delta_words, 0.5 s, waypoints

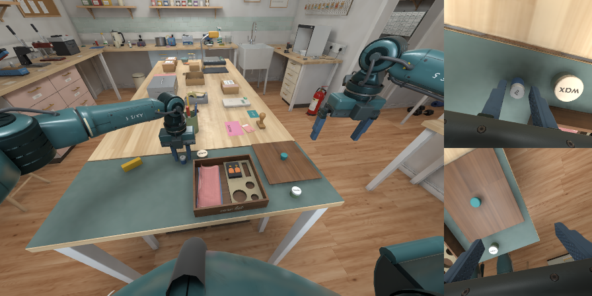R 335 272 369, 1 100 0, 100 -1 -3, 110. L -147 406 416, 0 100 -1, 99 0 15, 36. Base. Camera 437, 0 66 75, 100 0 0

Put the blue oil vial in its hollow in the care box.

L down 5 tipaway 1 close 36 B500500500
